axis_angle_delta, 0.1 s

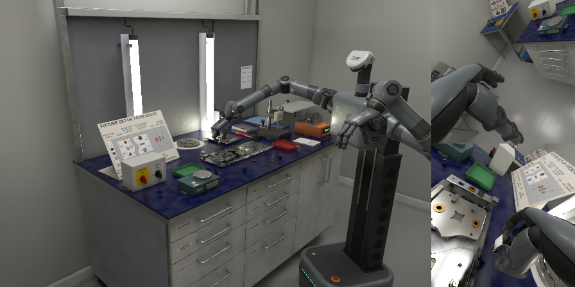R 680 -421 78, 1 2 -100, 96 27 2, 6, tips 17 30 107, 25 61 109, 6 45 63, -14 43 56. L 405 451 326, 0 0 -100, -100 0 0, 96, tips 17 13 122, 29 -106 123, 6 -107 125, -18 -107 121. Base. Camera 1213 1513 733, -24 -92 -32, -97 25 0

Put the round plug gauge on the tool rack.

right position: 1.7 4.9 1.0; rotation: 0.97 -0.24 0.00 0.5; gripper: 0.0; thumb: 0.2 1.3 -0.6; index: -0.1 -1.2 -0.7; middle: 0.0 0.0 0.0; ring: 0.0 0.0 0.0
left position: 0.0 0.0 0.0
base: 0.0 0.0 0.0
